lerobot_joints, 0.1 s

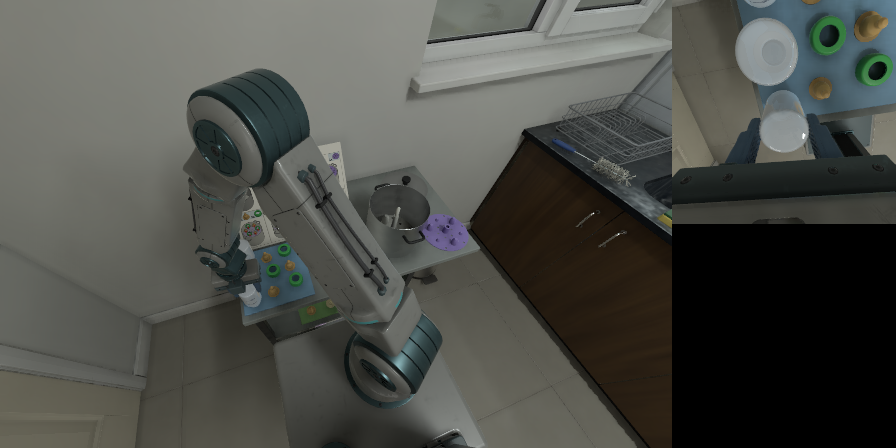R joints -33 33 12 126 -17 23 64, 351 273 95, 0 0 -100, -7 -100 0, 51. Torso joints 557. Base. Head -18 52. Camera -5 127 781, 58 -19 -79, -31 -95 0
{"j1.pos": -33.0, "j2.pos": 32.6, "j3.pos": 12.0, "j4.pos": 126.2, "j5.pos": -17.4, "j6.pos": 22.7, "j7.pos": 63.6, "grip.pos": 46, "t1.pos": 557.0, "forward.pos": 0.0, "left.pos": 0.0, "turn_left.pos": 0.0, "pan.pos": -18.1, "tilt.pos": 52.4}

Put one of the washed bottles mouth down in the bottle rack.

{"j1.pos": -32.3, "j2.pos": 31.1, "j3.pos": 12.8, "j4.pos": 126.3, "j5.pos": -16.7, "j6.pos": 24.1, "j7.pos": 63.0, "grip.pos": 36, "t1.pos": 557.0, "forward.pos": 0.0, "left.pos": 0.0, "turn_left.pos": 0.0, "pan.pos": -18.2, "tilt.pos": 52.4}
